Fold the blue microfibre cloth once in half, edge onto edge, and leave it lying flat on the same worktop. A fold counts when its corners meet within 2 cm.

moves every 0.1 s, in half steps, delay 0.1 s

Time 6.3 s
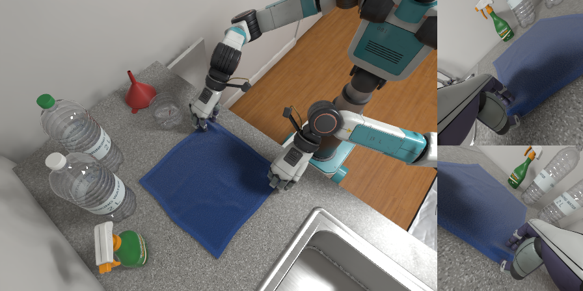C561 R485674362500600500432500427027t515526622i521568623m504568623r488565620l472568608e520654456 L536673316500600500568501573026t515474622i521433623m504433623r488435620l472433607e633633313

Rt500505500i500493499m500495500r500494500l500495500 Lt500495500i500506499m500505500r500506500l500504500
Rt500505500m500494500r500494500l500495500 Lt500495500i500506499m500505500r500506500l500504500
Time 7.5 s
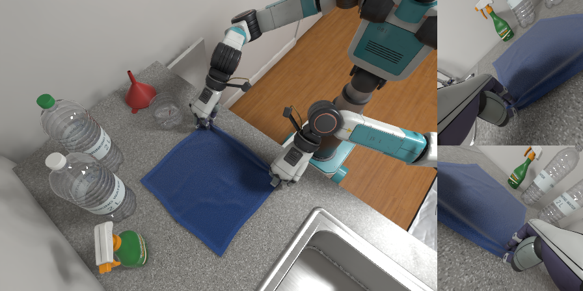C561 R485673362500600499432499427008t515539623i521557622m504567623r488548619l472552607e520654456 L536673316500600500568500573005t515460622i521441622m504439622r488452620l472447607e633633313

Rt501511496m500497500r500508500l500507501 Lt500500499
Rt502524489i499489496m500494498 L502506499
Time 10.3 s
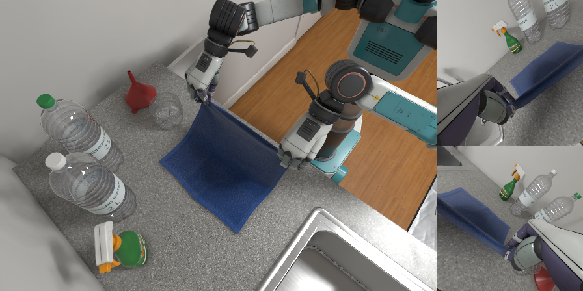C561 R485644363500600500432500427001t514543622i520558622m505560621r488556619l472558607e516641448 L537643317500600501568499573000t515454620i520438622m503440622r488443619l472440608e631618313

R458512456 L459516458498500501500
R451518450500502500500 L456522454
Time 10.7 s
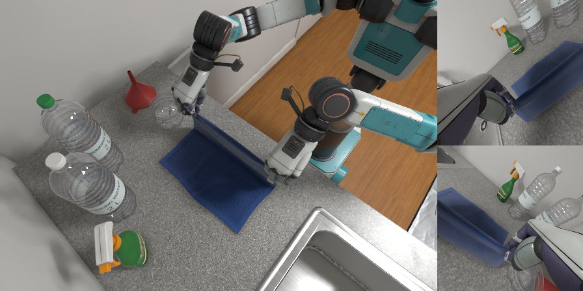C561 R476646353501600501431501427001t514543622i520558622m505560621r488556619l472558607e516640438 L528647308500600500568500573000t515454620i520438622m503440622r488443619l472440608e626619316

R456544457 L459544458l500501500e467510523
R461552461 L464550462e468516525
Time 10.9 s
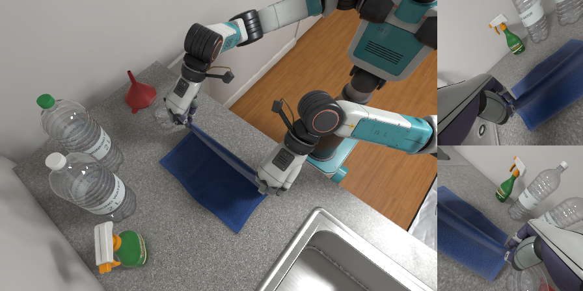C561 R472649349501600501431501427001t514543622i520558622m505560621r488556619l472558607e518639433 L524650304500600500569499573000t515454620i520438622m503440622r488443619l472440608e622620319

R467558464 L467554464
R473556472 L472550471
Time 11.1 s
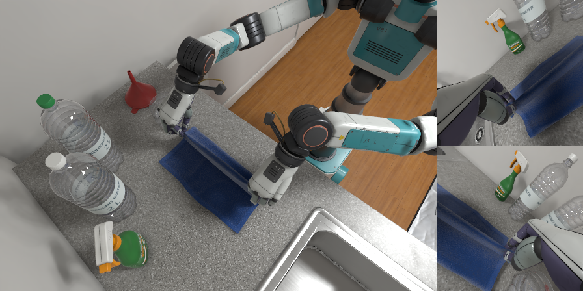C561 R467654345501600501431501427001t514543622i520558622m505560621r488556619l472558607e519639428 L520656299500600500569500572000t515454620i520438622m503440622r488443619l472441608e618622322

R479550478 L479546478
R485540484 L485536484
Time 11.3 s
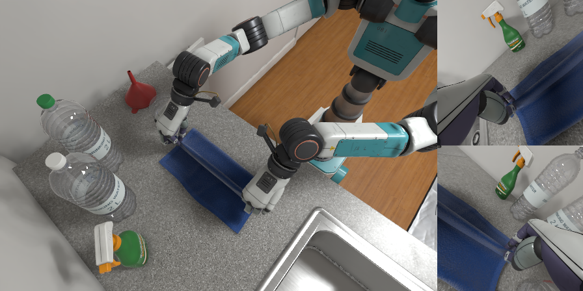C561 R463663340501600501431501427001t514543622i520558622m505560621r488556619l472558607e520639424 L516663295500600500569500572000t515454620i520438622m503440622r488443619l472441608e615624325

R489528490 L490526488
R495514496 L494514494
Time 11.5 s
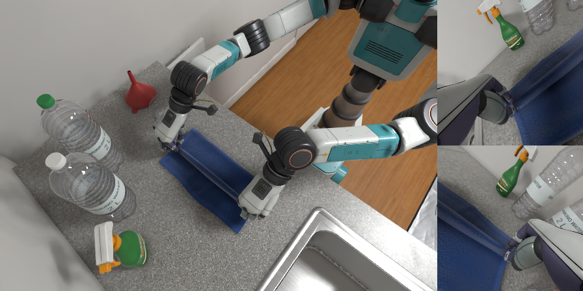C561 R461667338500600501431501427001t514543622i520558622m505560621r488556619l472558607e522640422 L514667293500600500569500572000t515454620i520438622m503440622r488443619l472441608e612625327

hold
hold
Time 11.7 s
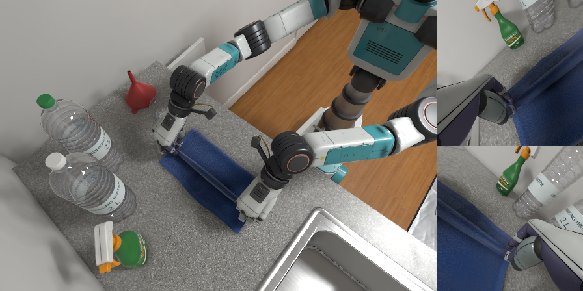C561 R460669337500600500431501427001t514543622i520558622m505560621r488556619l472558607e522640421 L513669292500600500569500572000t515454620i520438622m503440622r488443619l472441608e611626329

hold
hold
Rl501498500 Lt505472482m501508497l500499500
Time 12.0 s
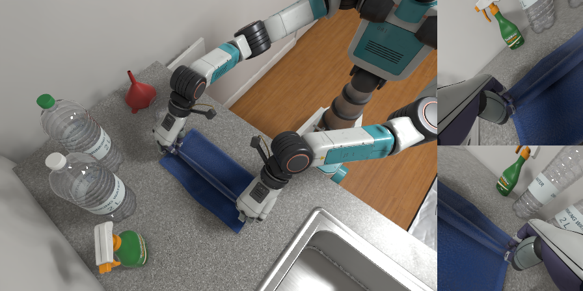C561 R460669337500600500431500427001t514543622i520558622m505560621r488556619l472558607e522640421 L513669292500600500569500572000t515454620i520438622m503440622r488443619l472441608e611626329

Rt504520488i500488496m500501500r500505501l500503501 Lt503484489i500510497m501502498r500495501l499495500
Rt502495498i501506500m499510501r500515501l498512501 Lt501508499i501496500m501491500r500487501l499486500
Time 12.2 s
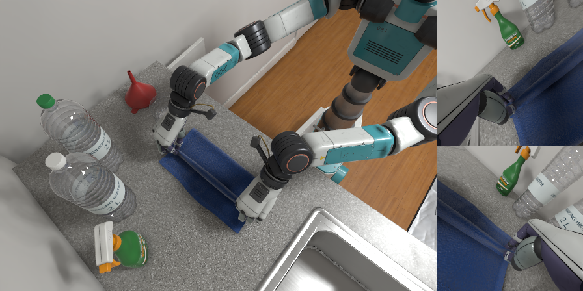C561 R460669337500600500431500427001t514543622i520558622m505560621r488556619l473557607e522640421 L513669292500600500569500572000t515454620i520438622m504440622r488443619l472441608e611626329

Rt501477500i501519501m499515501r500519500l498519500 Lt500527502i501486501m500483501r500484500l500483499
Rt501472501i500519501m500515501r500513500l500514500 Lt499530502i501484500m500484501l501489499
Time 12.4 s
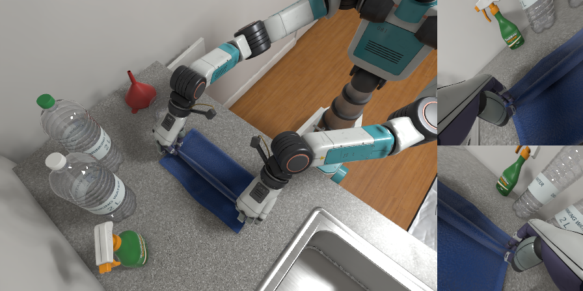C561 R460669337500600500431500428006t515542620i521561622m504566622r487565620l471564608e522640421 L513669292500600500569500572005t516456619i521436622m504436622r488435620l471433608e611626329

Ri500516501m500509501r500509499l501509499 Lt499524502i500487500m500489501r500490500l501491499
Rt500490500i500505500r500505500l502506499 Lt500510500i500495500m500496500r500494500
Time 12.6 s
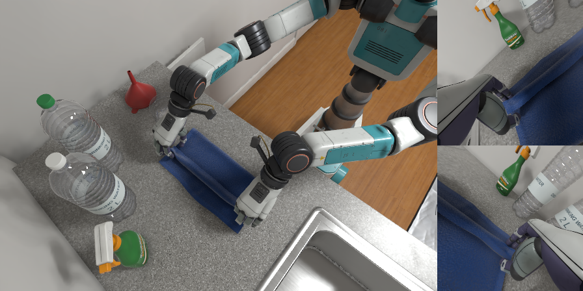C561 R460669337500600500431500428038t515522622i521575623m504576622r487574620l471574608e522640421 L513669292500600500569500572038t515478622i521424623m504424623r488427619l472425608e611626329

Rt500498500l501505499 Lt500502500i500499500
R502498499498500501500 L500498500498500501500i500501500
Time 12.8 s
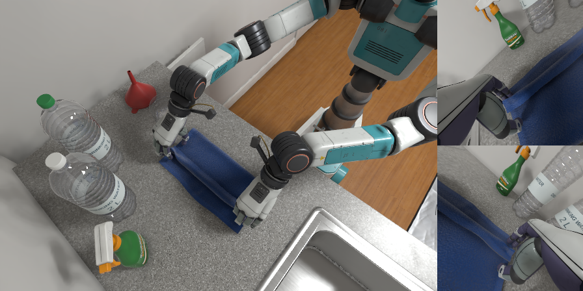C561 R460669337500600500431500428047t515517622i521578623m504578623r487577619l472578607e522640421 L513669292500600500569500572047t515483622i521421623m504422623r488423620l472421607e611626329

R500498493488500510500 L494500499490500511500
R497500488478500521500 L488500496480498520500
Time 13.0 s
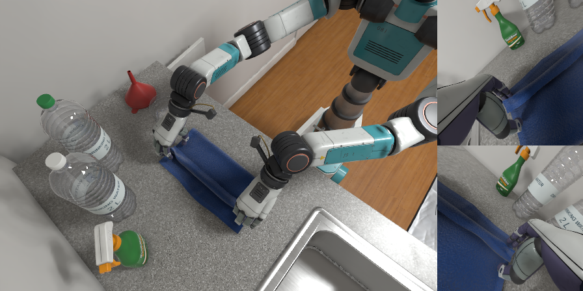C561 R460669337499600499431498428046t515517622i521578623m504578623r487578620l472580607e522641421 L513669292498600498569503572046t515483622i521422623m504422623r488422619l472420607e611626328

R493500485473500524500 L486500493475498523500
R488496484473500524500 L484498486474500526500
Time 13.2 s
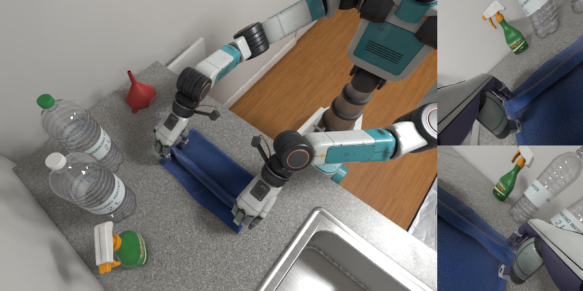C561 R459669335489599489432485428046t515517622i521578623m504578623r487578620l472580607e522645425 L511669291490599489567515572045t515483622i521422623m504422623r488422619l472420607e614628326

R479494478475500523500 L476496477476502525500
R473494472476500522500 L471496469478500521500
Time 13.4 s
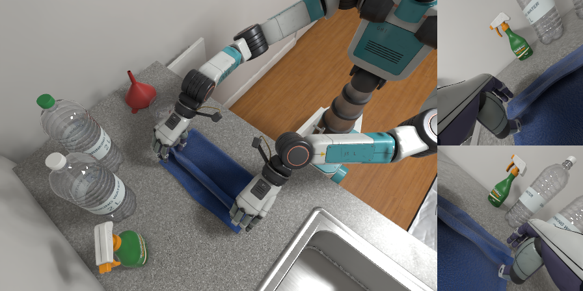C561 R457669333480596479434472431046t515517622i521578623m504578623r487578620l472580607e522649429 L508669288480596479566529570045t515483622i521422623m504422623r488422619l472420607e617631324

R473496470480500520500e505508492 L467496467480500520500
R474496474484500515500 L467494467482500516500
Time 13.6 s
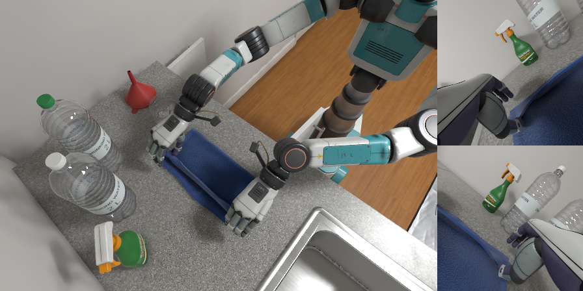C561 R455668330475593473436463433046t515517622i521578623m504578623r487578620l472580607e523651428 L505669285475593473564537568045t515483622i521422623m504422623r488422619l472420607e616632325

R477492475489500512500 L473492470488500510500
R478490476491500508500 L477488475491500508500
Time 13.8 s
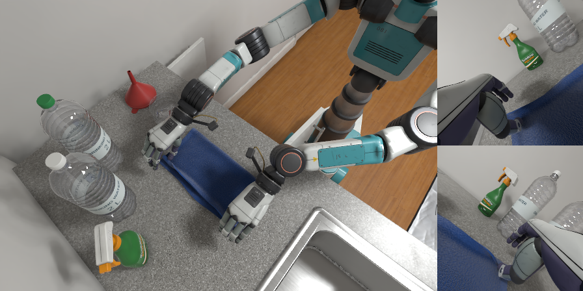C561 R451668326469589467439455435046t515517622i521578623m504578623r487578620l472580607e523651427 L501668281469589467561545565045t515483622i521422623m504422623r488422619l472420607e613633327

R484478482 L485478484
R492468491 L491468494
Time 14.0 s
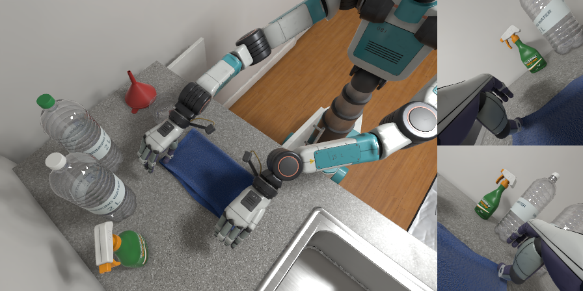C561 R448666323466587464440450437046t515517622i521578623m504578623r487578620l472580607e524650424 L498667278466587464560550563045t515483622i521422623m504422623r488422619l472420607e610633331

R499476498 L498476497
L500492500
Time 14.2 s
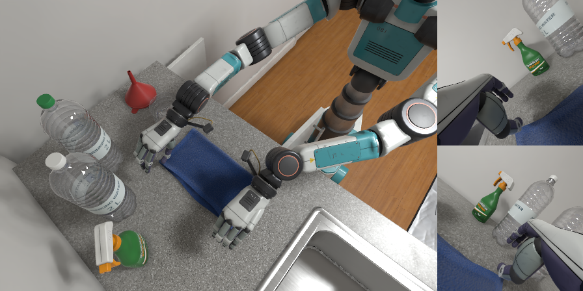C561 R448663322466587464440450437046t515517622i521578623m504578623r487578620l472580607e524648422 L497663277466587464559550563045t515483622i521422623m504422623r488422619l472420607e608631332

hold
hold
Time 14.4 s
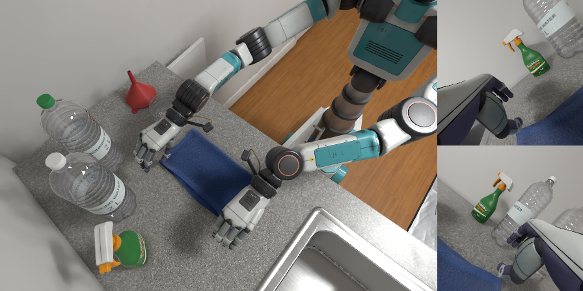C561 R447663322466587464440450437046t515517622i521578623m504578623r487578620l472580607e524647422 L497663277466587464559550563045t515483622i521422623m504422623r488422619l472420607e608631332

R512474511505500497500t500499500i500502500m500502500r500502500l500502500 L512472511505500497500t500502500i500498500m500498500r500498500l500498500e516480480
R522448524509500492500t500495500i500505500m500505500r500506500l500505499 L524446523509500492500t500505500i500494500m500495500r500494500l500495499e529464464
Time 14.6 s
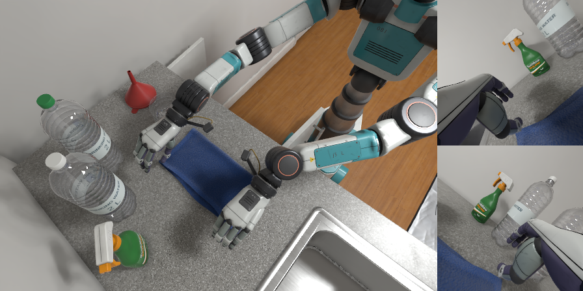C561 R448663322466587464440450437046t515517622i521578623m504578623r487578620l472580607e524647422 L497663277466587464559550563045t515483622i521422623m504422623r488422619l472420607e608631332

R535430537512500490500t500492500i500508500m500508500r500509500l500508498 L536432534511500488500t500509500i500491500m500491500r500491500l500492498
R544430546513500487500t500489500i500509500m500510500r500511500l500508498 L544432546515500486500t500511500i500490500m500490500r500489500l500492498
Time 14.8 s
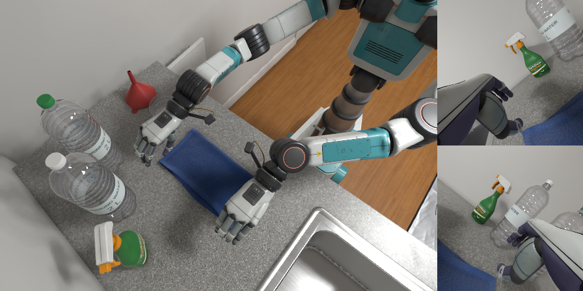C561 R451655326469590468438456435051t515515622i521581623m504581623r487581620l472583606e522646424 L501655280469589467561545565052t515485622i521419623m504419623r488418619l472417606e611627328

R548438552515500486500i500508500l500507498 L549438554515500486500l500493498
R556448557515500486500 L556446557515502486500i500496500m500496500r500496500
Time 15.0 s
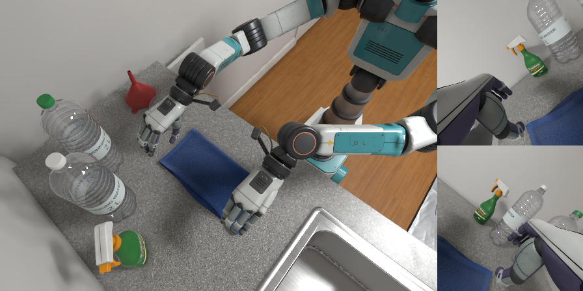C561 R455650330472592471437460433061t516510622i521585623m504585623r487586620l472587605e520643428 L505650284473592471563539567062t515491622i521414623m504414623r487413620l472413605e615623324

R561458561515500486500m500502500 L561458561515502486500e542468469
R561466565513500487500 L563466564516500488500
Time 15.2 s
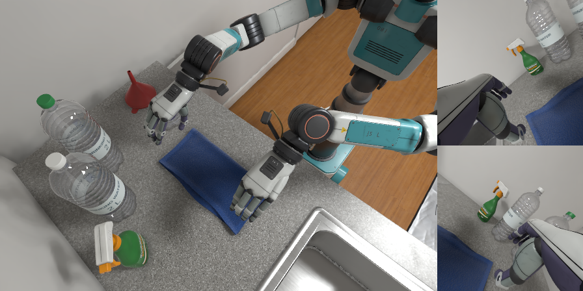C561 R461644336477594476435467432069t515506622i521590623m504589623r487590620l472590604e518642432 L511644291478595476565533569069t515495622i521410623m504411623r487410620l472410604e620620320

R561470565513498487500e487486546 L561470565513498487500
R559472562513498487500 L559472562513500487500
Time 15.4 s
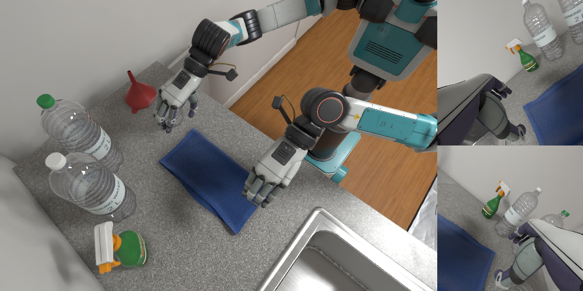C561 R469640345483597482433475430070t515505622i521590623m504590623r487591620l472591604e517641437 L520640300483597483567524571070t515495622i521410623m504410623r487409620l472409604e624617317

R551476553511500488500 L551476553512500490500
R540482541509500492500 L539482542509500492500
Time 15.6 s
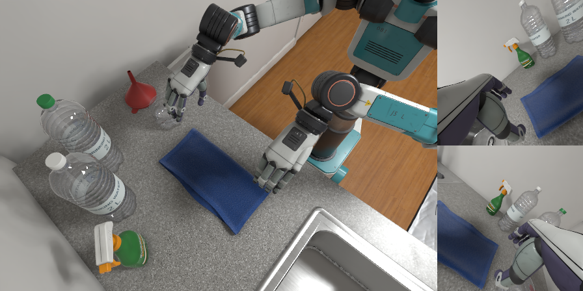C561 R476637352487598486433481429070t515505622i521590623m504590623r487591620l472591604e516640442 L526637307487598487568518571070t515495622i521410623m504410623r487409620l472409604e628615315

R522490524506500494500 L521490522
hold
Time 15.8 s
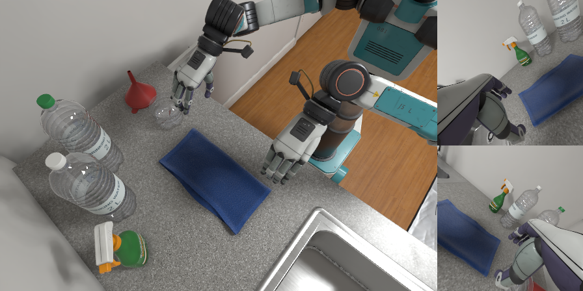C561 R479635355489599489432484428070t515505622i521590623m504590623r487591620l472591604e515639445 L529635310489599489568516572070t515495622i521410623m504410623r487409620l472409604e629614314

L500498500502500499500
hold
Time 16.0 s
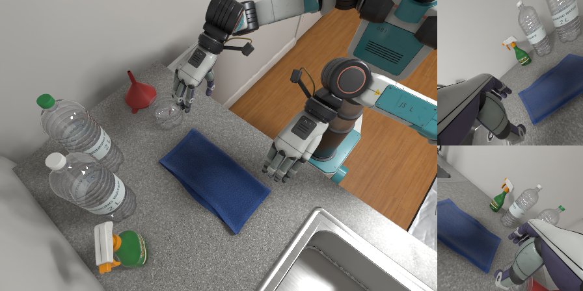C561 R480635357490599490432486428070t515505622i521590623m504590623r487591620l472591604e515638445 L530635311490599489568515572070t515495622i521410623m504410623r487409620l472409604e630614314

L501498502
hold
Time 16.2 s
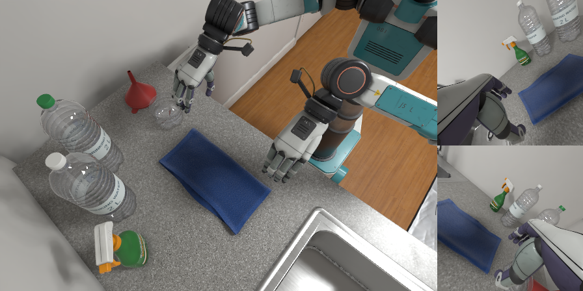C561 R480635357490599490432486428070t515505622i521590623m504590623r487591620l472591604e515638445 L530635311490599490568514572070t515495622i521410623m504410623r487409620l472409604e629614314

hold
hold
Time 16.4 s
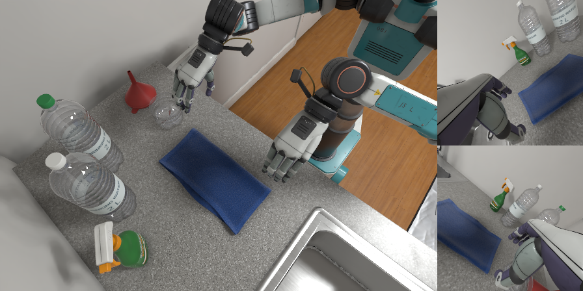C561 R480635357490599490432486428070t515505622i521590623m504590623r487591620l472591604e515638445 L530635311490599490568514572070t515495622i521410623m504410623r487409620l472409604e629614314

hold
hold
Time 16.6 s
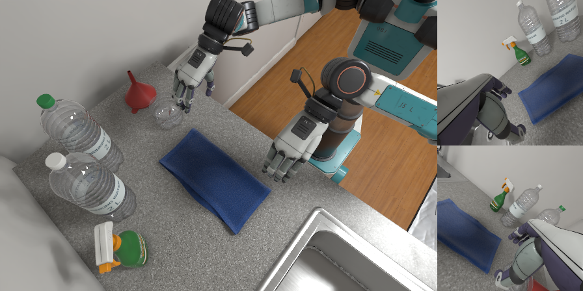C561 R480635357490599490432486428070t515505622i521590623m504590623r487591620l472591604e515638445 L530635311490599490568514572070t515495622i521410623m504410623r487409620l472409604e629614314

hold
hold
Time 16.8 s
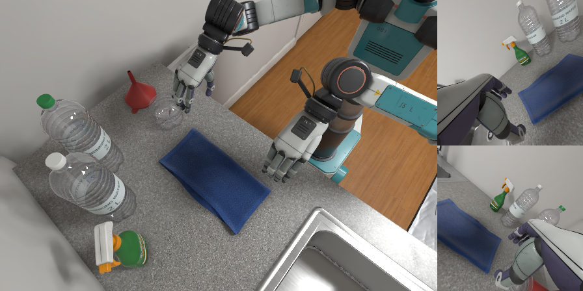C561 R480635357490599490432486428070t515505622i521590623m504590623r487591620l472591604e515638445 L530635311490599490568514572070t515495622i521410623m504410623r487409620l472409604e629614314

hold
hold
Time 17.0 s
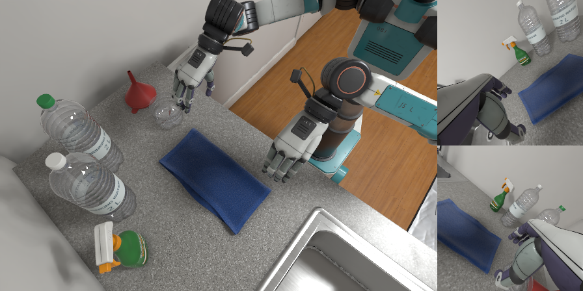C561 R480635357490599490432486428070t515505622i521590623m504590623r487591620l472591604e515638445 L530635311490599490568514572070t515495622i521410623m504410623r487409620l472409604e629614314

done
